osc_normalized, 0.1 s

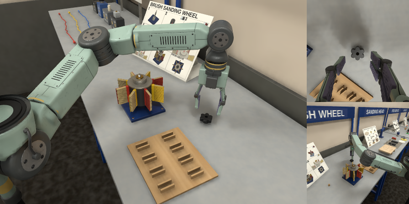R 789 25 926, -1 0 -100, 69 -72 -1, 62. Base. Camera 367 -442 1396, 34 73 -60, 90 -43 -2

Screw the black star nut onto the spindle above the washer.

[0.001, 0.002, -0.031, 0.000, 0.000, 0.000, -0.03, 0.000, 0.000, 0.000]
